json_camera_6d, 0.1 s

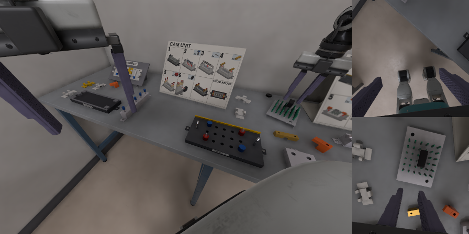R 493 -79 494, -1 74 67, 77 44 -47, 34. L -158 -4 235, 0 73 68, 90 -30 32, 128. Base. Head -26 43. Camera 406, 0 -73 -68
{"right": {"position": [0.493, -0.079, 0.494], "rotation": [0.643, -0.512, 0.569, 0.765, 0.437, -0.473], "gripper": 0.034}, "left": {"position": [-0.158, -0.004, 0.235], "rotation": [-0.439, -0.613, 0.657, 0.899, -0.301, 0.319], "gripper": 0.128}, "base": [0.000, 0.000, 0.000], "head": [-0.450, 0.749]}

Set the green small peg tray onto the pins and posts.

{"right": {"position": [0.519, -0.092, 0.508], "rotation": [0.663, -0.510, 0.548, 0.748, 0.449, -0.488], "gripper": 0.034}, "left": {"position": [-0.159, -0.004, 0.235], "rotation": [-0.439, -0.612, 0.658, 0.898, -0.301, 0.320], "gripper": 0.128}, "base": [0.000, 0.000, 0.000], "head": [-0.448, 0.749]}
